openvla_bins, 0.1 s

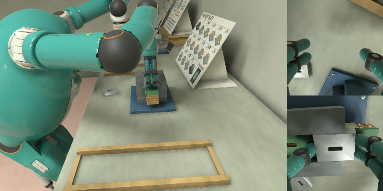R 26 -59 824, 6 90 42, 3 42 -91, 54, tips 0 -36 145, 12 35 146, -12 35 147. L -94 -154 1056, 5 90 43, 93 -21 32, 72, tips 0 46 145, 12 -44 147, -12 -44 147. Base. Camera 401, -5 -90 -43

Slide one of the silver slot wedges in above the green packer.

128 128 130 128 128 128 79 128 128 128 128 128 128 128 128 128 128 128 128 128 128 128 147 128 128 128 128 128 128 128 128 128 128 128 128
